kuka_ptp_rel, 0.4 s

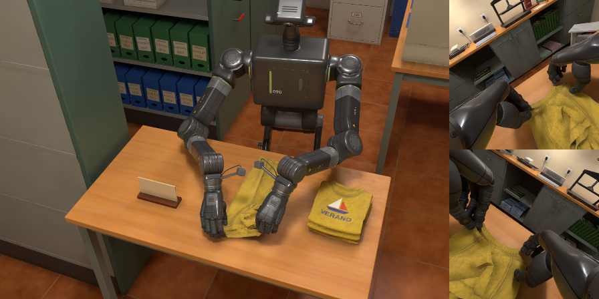R joints 62 23 -42 75 37 -69 35, 672 -141 22, 3 21 -98, 100 1 4, 38, tips 15 20 124, 21 73 125, 4 73 125, -13 74 122, -28 76 109. L joints 72 4 -45 58 42 -70 23, 677 -13 60, -6 -20 -98, -96 29 0, 0, tips 16 -38 125, 22 -49 125, 4 -49 125, -12 -46 121, -28 -49 109. Torso joints 217. Base. Camera 1717 157 1260, -75 -20 -64, -22 98 -5

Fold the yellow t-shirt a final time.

R: PTP_REL {A1 -0.41, A2 -0.04, A3 -0.05, A4 -0.30, A5 -0.17, A6 0.60, A7 -0.12}
R: GRIP(38.2)
